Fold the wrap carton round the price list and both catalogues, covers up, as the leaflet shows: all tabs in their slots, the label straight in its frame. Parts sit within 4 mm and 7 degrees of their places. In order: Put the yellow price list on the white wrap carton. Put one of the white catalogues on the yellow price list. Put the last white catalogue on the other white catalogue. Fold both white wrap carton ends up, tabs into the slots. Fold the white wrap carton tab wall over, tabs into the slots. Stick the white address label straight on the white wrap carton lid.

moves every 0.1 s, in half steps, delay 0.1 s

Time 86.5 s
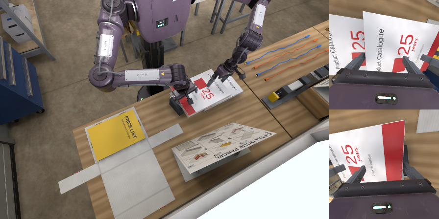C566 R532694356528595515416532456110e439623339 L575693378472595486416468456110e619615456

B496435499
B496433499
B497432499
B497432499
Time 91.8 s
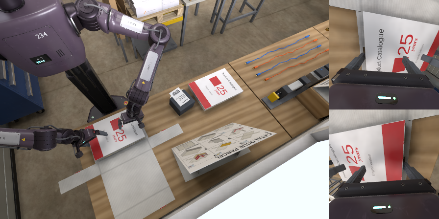C566 R408715300529594515416533457110e316633288 L451714322471595486416468457110e495624398

R515490511 L480492493
R514492513504502491500 L482492494
R513492511 L482494494
R513492509
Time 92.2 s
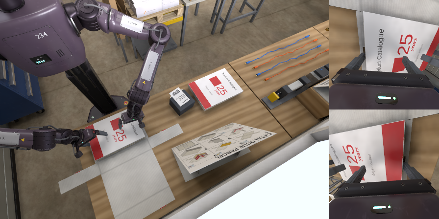C566 R408716301531594515416534458110e314633289 L452715322470594485416466457110e495624399

R512494507 L482494494
R510496508 L484496494
hold
hold
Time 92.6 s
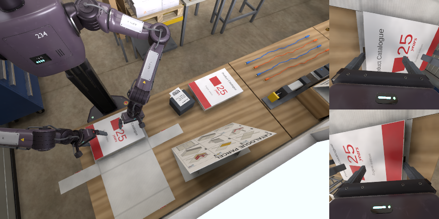C566 R408716301531594515416535458110e314634289 L452715322470594485416466458110e495624399

R510498508
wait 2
R510496506 L486496495
R505496505 L489496497
R503494503 L493496498
R500494500 L496494499
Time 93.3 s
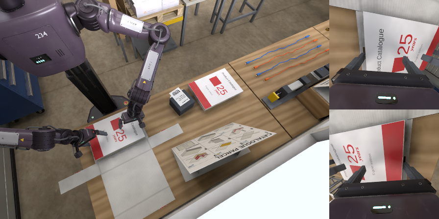C566 R408716301532594516416535458110e314634289 L452715322469594484416465458110e495624399

R496492499 L500490500
R491486498 L505484503
R489474497 L505472505
R489462497 L501462504
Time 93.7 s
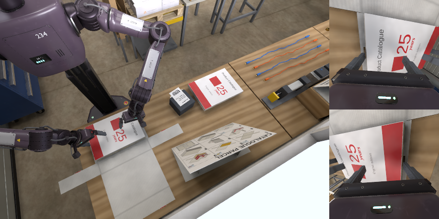C566 R407713300534593516417537459110e312633289 L453713322467593484417463458110e496623401

R485466491 L495466495
R479474482 L484474483
R472472468500498500500 L472474470
R465466459 L466468463
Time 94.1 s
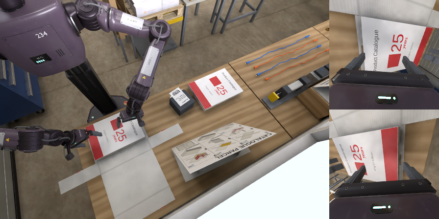C566 R403705296534593516417537458110e307629288 L450705319467593483417463458110e496622398

R462464456 L465464459
R463464458 L466464461
R469470466 L472472470
R478480477 L480480478500498500500
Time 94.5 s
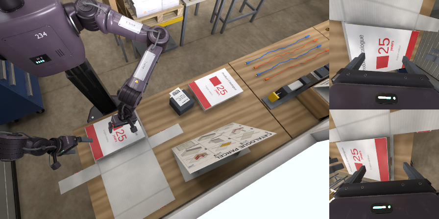C566 R396699287534593517417538458110e302625288 L443698311467593483417463458110e494622391

R489490490 L489488490
R498496499
hold
hold
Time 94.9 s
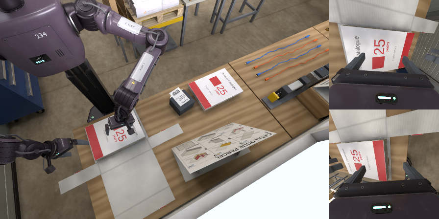C566 R394697284534593517417538458110e299623289 L442697308467593483417463457110e493621387

R499498502
hold
B500501500
B500505500
B500510500
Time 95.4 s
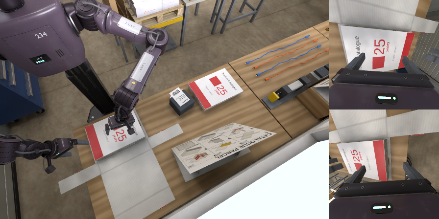C566 R394697285534593517417538458110e300623289 L442697309467593483417463457110e494621387

B500515500
B500521500
B499526500
B499530500
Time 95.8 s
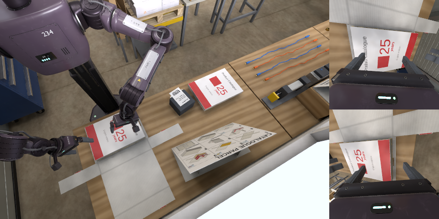C566 R401697288534593517417538458110e305623292 L448697312467593483417463457110e499621390

B500534499
B500539499
B499543500
B499547500
